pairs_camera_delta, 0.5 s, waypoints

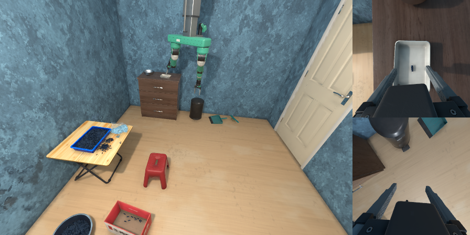R 324 -373 2294, -5 83 55, 74 40 -54, 80. L -162 -738 2455, -39 75 54, 11 -54 83, 80. Base. Camera 1587, 5 -83 -55

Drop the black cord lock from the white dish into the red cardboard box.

R: position x=-1 y=+14 z=+10 rotation rx=-0.3 ry=+0.0 rz=+0.0 | L: position x=-1 y=+14 z=+9 rotation rx=+0.1 ry=-0.1 rz=+0.0 | base forward=+0 left=+0 turn_left=+0.0
